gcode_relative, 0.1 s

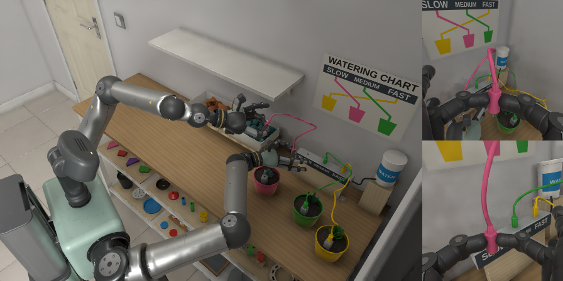R 826 -151 206, 96 -26 -1, -26 -96 -10, 8, tips 0 -15 129, 23 80 145, 0 11 130, -23 80 144. L 658 -164 421, 86 -43 -27, -45 -89 -1, 8, tips 0 15 129, 23 -77 145, 0 -10 130, -23 -77 145. Base. Camera 86 -764 1107, 38 63 -68, 85 -53 -3

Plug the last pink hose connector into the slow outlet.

T1 G91 G1 X13.4 Y2.4 Z-2.0 A-1.0 B1.2 C-2.0 S0.0
T2 G91 G1 X3.3 Y0.9 Z-8.6 A-0.4 B-1.3 C0.4 S0.0
